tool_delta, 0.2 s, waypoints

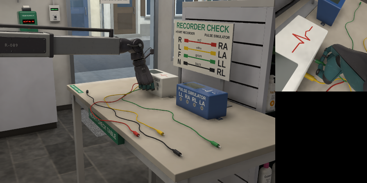R 48 398 1473, 1 85 52, 41 47 -78, 0, tips 18 36 104, 22 56 103, 7 32 73, -8 30 66, -17 31 59. Base. Camera 1270, 0 27 96, 100 0 0

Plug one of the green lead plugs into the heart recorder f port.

R505499501500500500500t502515491i500487492m500500497r500500497l501500499 B500500500
